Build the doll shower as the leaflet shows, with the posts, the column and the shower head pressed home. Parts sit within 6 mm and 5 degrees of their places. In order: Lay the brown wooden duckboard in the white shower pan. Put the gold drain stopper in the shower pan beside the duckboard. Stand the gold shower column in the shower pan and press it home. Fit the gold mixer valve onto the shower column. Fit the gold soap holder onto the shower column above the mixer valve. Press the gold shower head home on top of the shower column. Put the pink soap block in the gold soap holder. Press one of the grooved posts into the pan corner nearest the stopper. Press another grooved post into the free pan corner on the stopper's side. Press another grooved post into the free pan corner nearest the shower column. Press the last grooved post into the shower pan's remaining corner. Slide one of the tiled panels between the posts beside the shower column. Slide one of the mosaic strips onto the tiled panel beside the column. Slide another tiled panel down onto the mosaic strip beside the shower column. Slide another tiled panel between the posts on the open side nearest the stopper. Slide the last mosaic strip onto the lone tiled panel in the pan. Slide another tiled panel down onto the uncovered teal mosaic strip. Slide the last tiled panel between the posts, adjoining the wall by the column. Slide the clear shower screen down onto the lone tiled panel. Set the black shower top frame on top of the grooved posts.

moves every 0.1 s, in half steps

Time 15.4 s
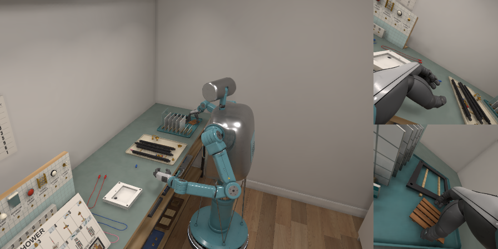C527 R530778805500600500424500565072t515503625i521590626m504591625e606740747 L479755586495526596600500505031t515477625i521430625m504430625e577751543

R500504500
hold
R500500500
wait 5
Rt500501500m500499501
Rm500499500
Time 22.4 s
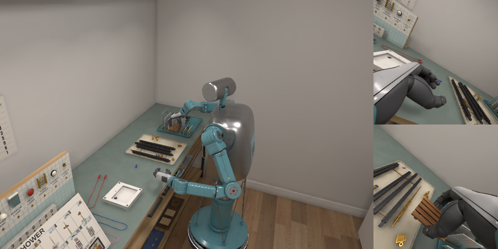C527 R491743703501600500411501546057t515511624i521583626m504583625e551719753 L479755586495526596600500505031t515477625i521430625m504430625e577751543

R457510408500492500500e417460458
R457510408499492501500e421454454
R456510409499492501500e427466445
R457510410499492501500
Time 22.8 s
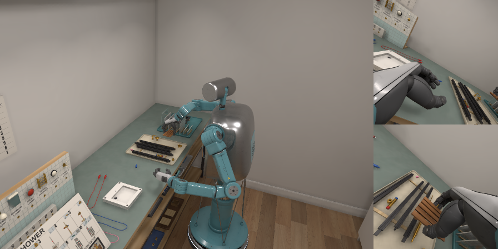C527 R481745684500600500409500541057t515511624i521583626m504583625e533711742 L479755586495526596600500505031t515477625i521430625m504430625e577751543

R460510408500492500500
R463510411500492500500
R464510420499494501500e458490437
R468510436499494501500e467474452
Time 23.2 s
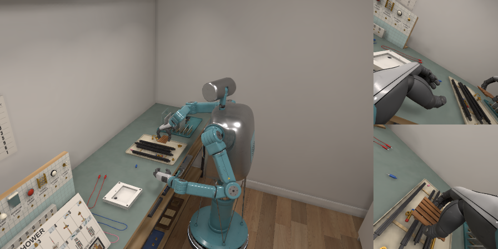C527 R473748666501600500407501537057t515511624i521583626m504583625e522711726 L479755586495526596600500505031t515477625i521430625m504430625e577751543

R478506455
R486504472
R494502486
hold
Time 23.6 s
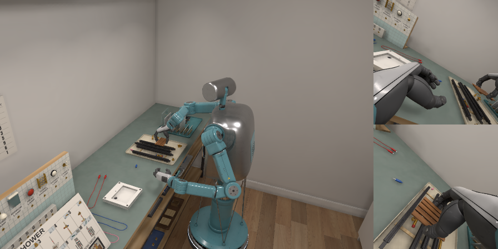C527 R471748660500600500406500535057t515511624i521583626m504583625e519708720 L479755586495526596600500505031t515477625i521430625m504430625e577751543

hold
hold
B500502500
B500509500
B501518500
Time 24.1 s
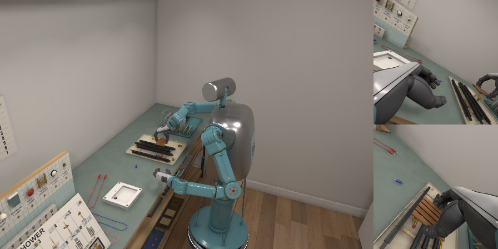C527 R471748660500600500406500535057t515511624i521583626m504583625e518709719 L479755586495526596600500505031t515477625i521430625m504430625e577751542

B501527500
B501535500
B501542500
B502549500
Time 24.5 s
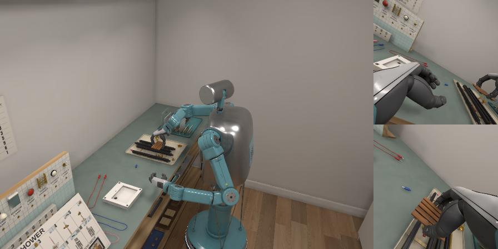C527 R465748645500600500406500535057t515511624i521583626m504583625e513709705 L473755571495526596600500505031t515477625i521430625m504430625e571751528

B502555500
B502559499
B502562499
B503565500
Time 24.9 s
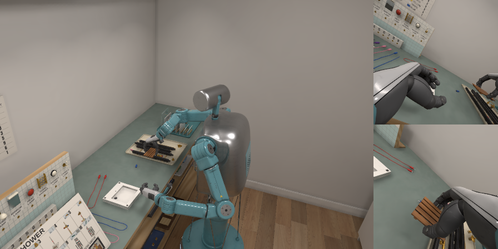C527 R457748624500600500406500535057t515511624i521583626m504583625e503709681 L465755550495526596600500505031t515477625i521430625m504430625e562751504

B503567500
B502568500
B502567500
B502564500
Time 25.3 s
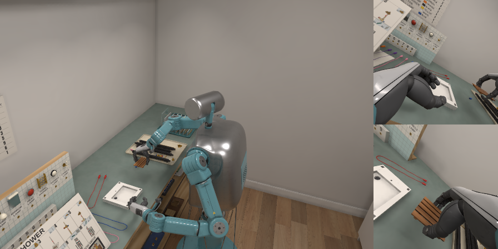C527 R444748592500600500406500535057t515511624i521583626m504583625e492709652 L452755518495526596600500505031t515477625i521430625m504430625e550751475

B502561499
B502557499
B502552500
B502546500
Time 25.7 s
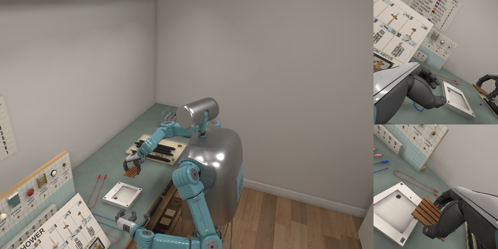C527 R436748571500600500407500536057t515511624i521583626m504583625e483709628 L444755497496526596600500505031t515477625i521430625m504430625e541751451

B501539500
B501531500
B501523500
B501514500
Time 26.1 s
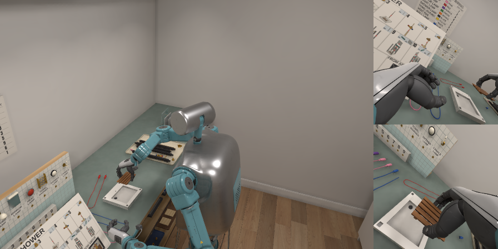C527 R429748554500600500407500536057t515511624i521583626m504583625e477709615 L437755480496526597600500505031t515477625i521430625m504430625e535751438

B500506500
hold
hold
hold
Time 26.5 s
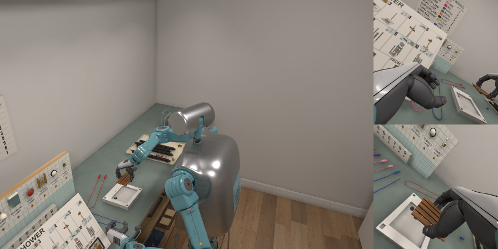C527 R429748553500600500407500536057t515511624i521583626m504583625e477709613 L437755479496526596600500505031t515477625i521430625m504430625e535751436

hold
hold
hold
E507498
E530494
